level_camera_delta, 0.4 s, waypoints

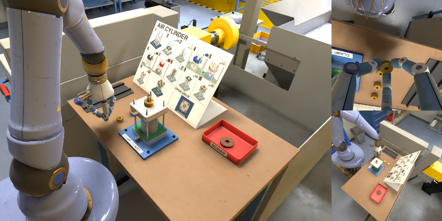R -208 584 679, 0 100 1, -43 0 90, 21, tips 0 -18 146, 15 9 146, -17 10 146. Base. Camera 646, 2 64 77, 100 -3 0

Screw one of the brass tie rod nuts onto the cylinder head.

R507372494500500500485t500510496i489494494m512492494
